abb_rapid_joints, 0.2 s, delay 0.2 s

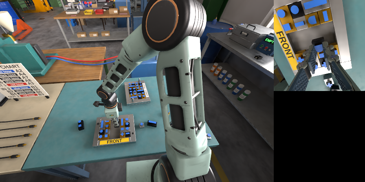R joints -6 29 35 125 -30 34 -29, 338 229 87, 0 0 -100, 100 3 0, 17. Torso joints 415. Base. Camera 0 128 703, 69 -6 -72, -8 -100 0
MoveAbsJ [-6.4,29.0,35.0,125.5,-29.8,34.2,-28.6], vmax, fine, tool0;
g_MoveTo 17.2;
Set_torso [415.3];
Set_base [0.0,0.0,0.0];

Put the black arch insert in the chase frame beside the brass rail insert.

MoveAbsJ [-8.9,31.7,31.9,126.0,-33.0,30.8,-26.0], vmax, fine, tool0;
g_MoveTo 8.4;
Set_base [0.0,0.2,0.0];
